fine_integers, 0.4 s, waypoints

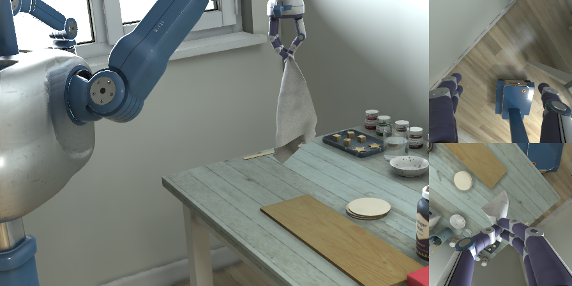R 556 -485 373, 1 0 -100, 0 100 0, 0, tips 0 -6 146, 12 5 147, -12 5 148. L 659 225 186, 0 0 -100, 0 -100 0, 126, tips 0 75 145, 12 -74 147, -12 -74 147. Camera -1117 -874 759, 88 32 -34, 31 -95 -8
55620,-48538,37278,-1,31322,-70,0,0,-648,14602,1152,489,14684,-1151,545,14767,65906,22525,18650,-31400,-16,39,12610,0,7515,14544,1151,-7409,14653,-1151,-7409,14653

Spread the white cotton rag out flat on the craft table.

55629,-48519,37262,3,31324,-71,0,0,1196,13651,1152,-851,14046,-1152,-966,14005,65921,22527,18652,-31401,-16,9,12610,0,7515,14544,1152,-7409,14653,-1151,-7409,14653
